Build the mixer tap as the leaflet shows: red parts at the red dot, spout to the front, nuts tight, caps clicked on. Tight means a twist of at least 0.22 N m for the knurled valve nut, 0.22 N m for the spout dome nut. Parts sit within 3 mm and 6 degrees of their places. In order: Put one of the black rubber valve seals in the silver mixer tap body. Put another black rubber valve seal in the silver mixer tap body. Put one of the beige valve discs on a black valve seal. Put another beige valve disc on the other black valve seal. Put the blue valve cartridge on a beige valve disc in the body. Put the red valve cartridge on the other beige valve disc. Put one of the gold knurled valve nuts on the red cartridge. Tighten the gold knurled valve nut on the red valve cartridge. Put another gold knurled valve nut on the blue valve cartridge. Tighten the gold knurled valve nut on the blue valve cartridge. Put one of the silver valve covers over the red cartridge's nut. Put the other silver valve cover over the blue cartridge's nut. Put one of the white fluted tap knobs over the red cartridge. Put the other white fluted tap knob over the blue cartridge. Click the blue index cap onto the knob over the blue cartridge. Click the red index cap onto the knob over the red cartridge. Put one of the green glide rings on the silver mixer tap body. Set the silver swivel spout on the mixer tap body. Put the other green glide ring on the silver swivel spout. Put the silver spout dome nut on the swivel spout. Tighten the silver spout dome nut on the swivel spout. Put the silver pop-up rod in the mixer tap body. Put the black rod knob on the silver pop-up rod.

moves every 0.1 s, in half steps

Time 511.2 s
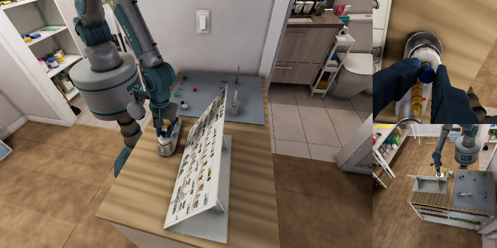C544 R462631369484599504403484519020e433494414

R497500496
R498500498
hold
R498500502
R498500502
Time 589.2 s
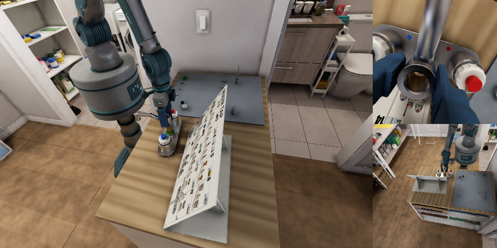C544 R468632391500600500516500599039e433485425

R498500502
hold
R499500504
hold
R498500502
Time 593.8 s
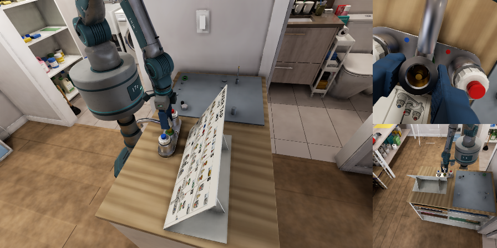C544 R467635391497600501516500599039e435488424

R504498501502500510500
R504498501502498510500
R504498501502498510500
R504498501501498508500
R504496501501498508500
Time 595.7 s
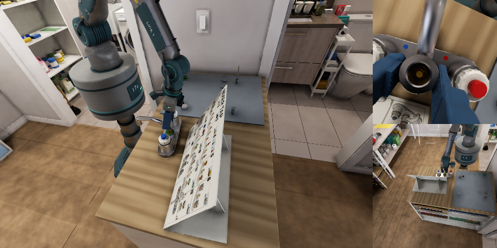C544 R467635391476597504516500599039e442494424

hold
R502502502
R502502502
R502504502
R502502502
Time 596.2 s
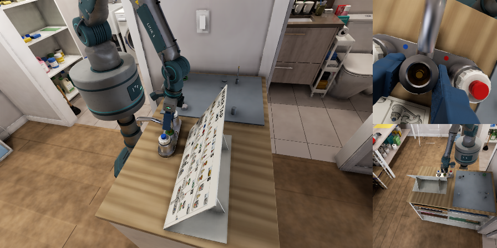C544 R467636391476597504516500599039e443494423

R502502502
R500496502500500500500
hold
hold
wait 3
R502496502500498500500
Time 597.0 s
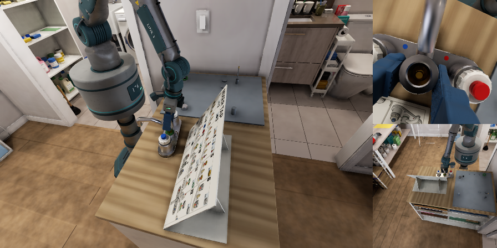C544 R467637391476597504516500599039e443494423

R502496502500498502500
R502498502
R502498502500500502500
R502500502500500502500
R502500502500500502500
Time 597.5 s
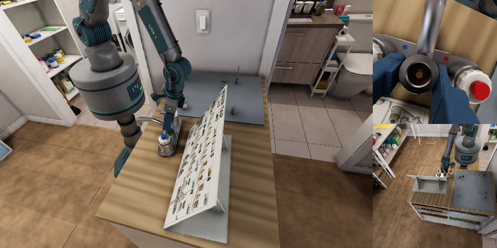C544 R468637391474596504516500599039e444495423

R502502502500498502500
hold
R500500502
R500500502
R500500502
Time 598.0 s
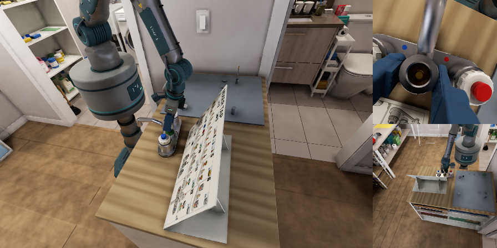C544 R468638391473596504515500599039e444496423

R502500502
hold
R500500502
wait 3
R500500502
R500502502
R500504502
R500506502
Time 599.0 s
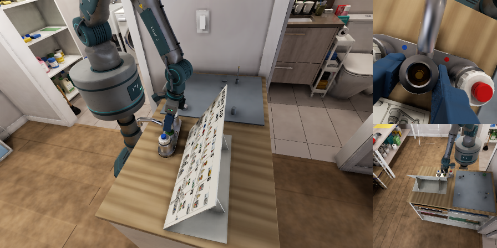C544 R468638391473596504515500599039e445497423

R500508502
R500510502
R498496502500500500500
R500496502
hold
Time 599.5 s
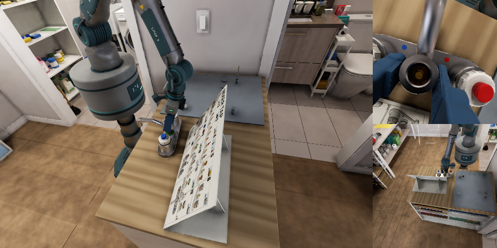C544 R468638391472596504515500599039e445497423

hold
hold
hold
hold
R500496502500500498500
R500498502
R500500502
hold
R500502502
R500504502
hold
R500506502
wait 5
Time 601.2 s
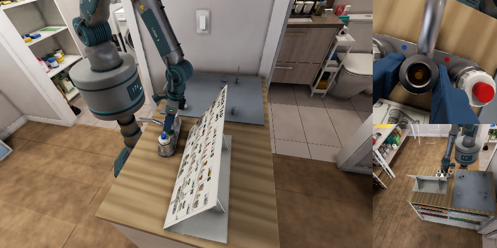C544 R468639391472596504516501599039e445497423

R500502502502498500500
R498500502
R498498502502500500500
R498496502
R498498502500500502500
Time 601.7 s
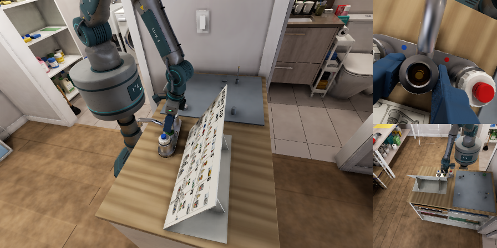C544 R468639391472596505516500599039e445497422

R498500502
R498502502
R498502502
R496502503
hold
R498504502
R498506502
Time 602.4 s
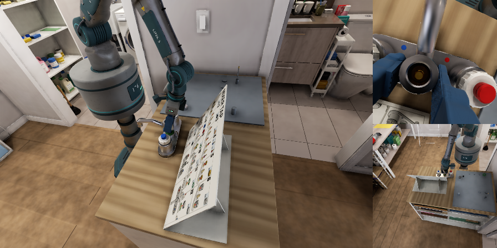C544 R468639391471596504516500599039e446498422

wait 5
R496502503
R496504503
R496506503
R497506505500500502500
R497508505
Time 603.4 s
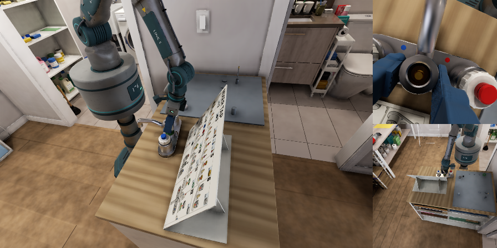C544 R468640391470595504516500599039e447499422

R496504503502500502500
R496500503
R496502503
hold
R496504503
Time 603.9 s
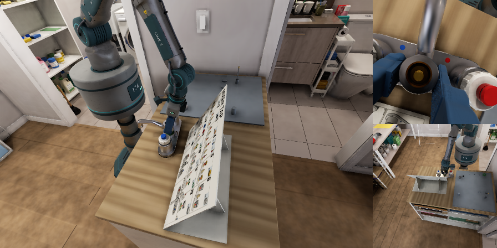C544 R468641391470595505516500599039e447500421

hold
hold
hold
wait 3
R497504505
hold
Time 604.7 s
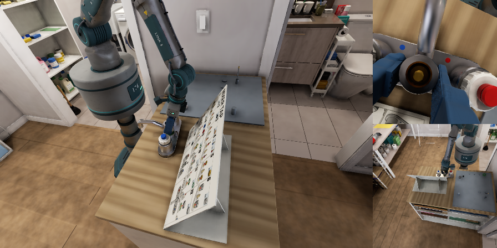C544 R468642391469595505516500599039e447500421

R497506505
R496506503
hold
R496504503
R496504503
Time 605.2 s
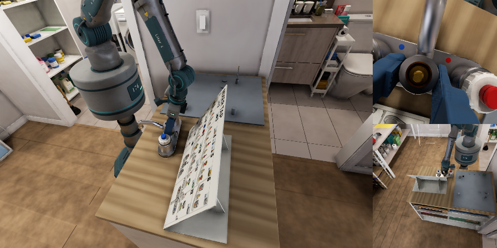C544 R468643391469595505516500599039e448501421

hold
R496504503
R496504503
R496504503
R496502503
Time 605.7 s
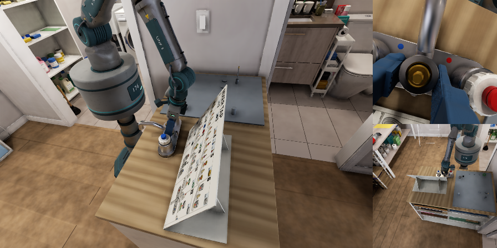C544 R468644391470595505516500599039e448502420

R496500503
R496500503
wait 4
R496500503
R496502503
hold
hold
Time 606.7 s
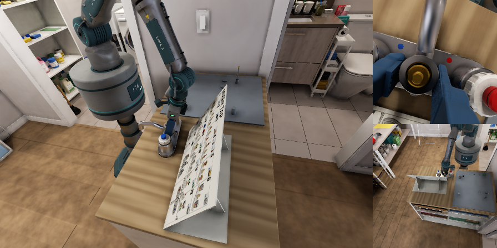C544 R468645391469595505516500599039e448502420

R496504503
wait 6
R496504503500500498514
R497502505500500498508
R497500505
R501492506
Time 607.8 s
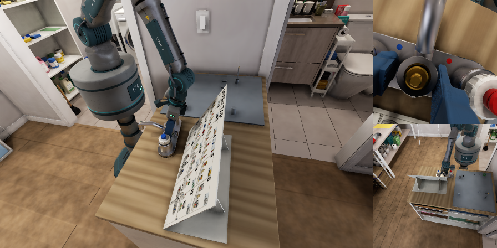C544 R467645391470595505516500599048e448502420

R501488506
R499488504
R498490502
hold
hold
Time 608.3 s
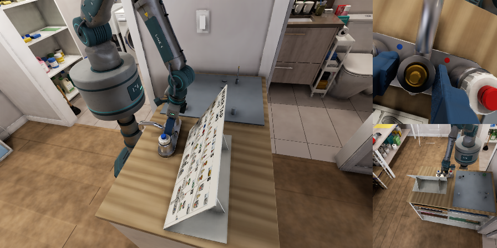C544 R468643392470595505516500599047e448501421

hold
hold
hold
R499498504
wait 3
R498494502
R498490502
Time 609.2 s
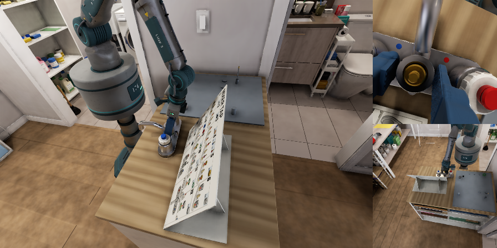C544 R468643392470595505516500599047e448501421

R498480502
R498472502
R500462500
R498454502
R499442504
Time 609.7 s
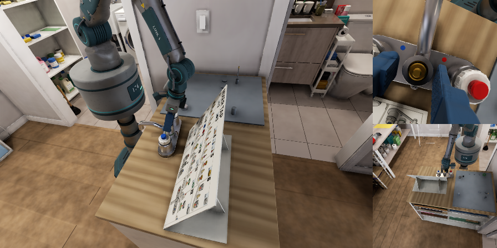C544 R468636392470595505516500599047e445496424

R500438512500498500500
R503446532500490498500
R504460554501478496500
R505478570501470496500
R506492578502466494500
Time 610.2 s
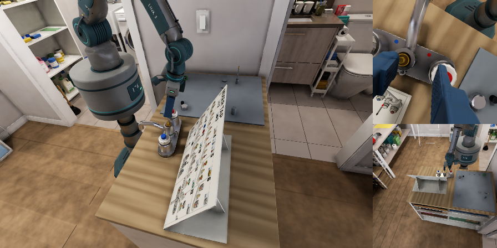C544 R469624402472596501502500600047e441485434

R505502580504466494500
R504502578504466494500
R505502577505464493500
R505500580503464493500
R506500580504464493500
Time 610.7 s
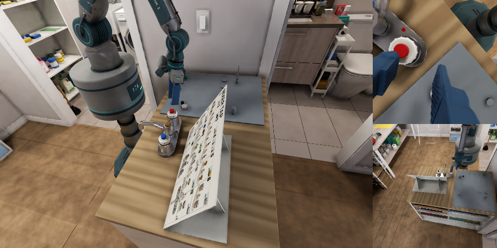C544 R470625422479598495470498595047e441480446

R505502580506464494500
R505502578507466494500
R506502577506466496500
R505502579506464497500
R505500578508464496500
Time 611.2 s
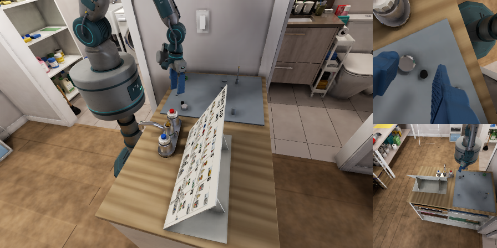C544 R472626441484598493443496582047e442477458

R506500579508466496500
R507500579507466495500
R507502579507464496500
R505500580510464497500
R504500579510464497500
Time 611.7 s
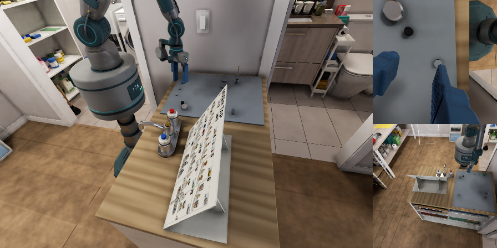C544 R474627461489599494419495559047e442476470

R504500578509464499500
R503504578509464500500
R505508579508466499500
R505516577510466498500
R506524574510466499500
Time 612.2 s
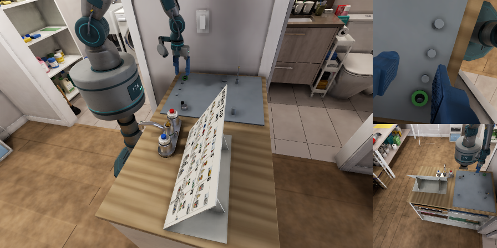C544 R476629484492600498404492526047e444477481

R505532567508472500500
R504538562504482501500
R505540558504492500500
R503538554
R503532546
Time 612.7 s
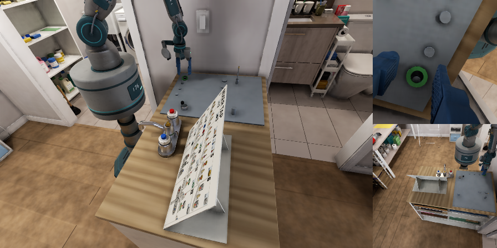C544 R477639501491600501401491511047e451485492

R503526538
R500520530
R500514524
R499510514
R499504508500500500500
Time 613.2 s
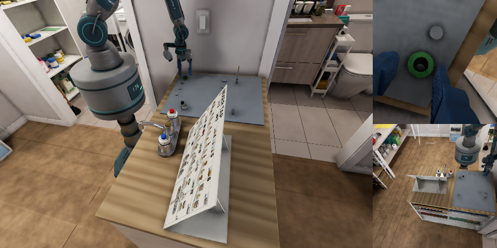C544 R478645509491600501401491511047e454490498

R498500504
hold
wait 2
R498498498
hold
R498498494
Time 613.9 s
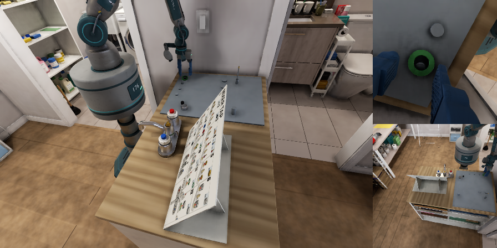C544 R478645509491600501401491511047e455491499

hold
hold
hold
hold
R496502498500500498500
R496506498
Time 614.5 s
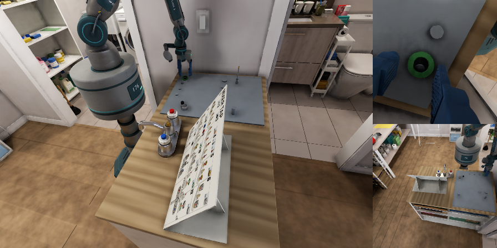C544 R478646509492600501401492511047e455491499

R496510498500500496500
R496510498
R496508498
R498508498
R498510498
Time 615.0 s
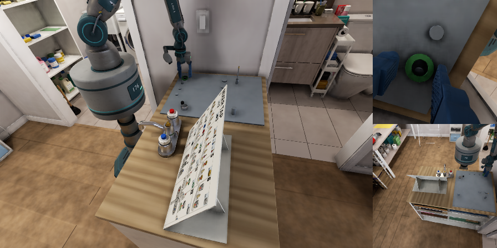C544 R478649509493600500401493511047e456493500

R498510498
R498510500
R498508500
R498506500
R498502498
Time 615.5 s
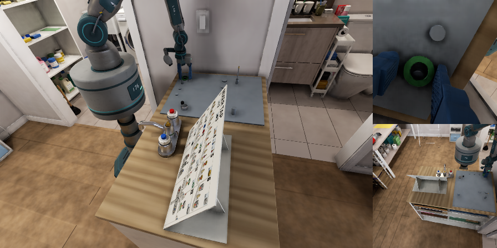C544 R478652509493600500401493511047e458495500

R498500498
R498500498
hold
R498500498
hold
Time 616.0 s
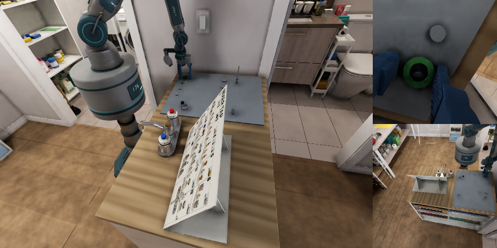C544 R478652509493600501401493511047e459496500

R498500498
hold
R498500500
hold
R498500498
R498498498
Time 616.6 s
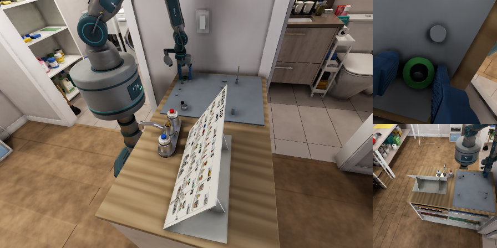C544 R478653509493600501401493511047e459496500

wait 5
R498498498500500500487
R500498498
hold
hold
hold
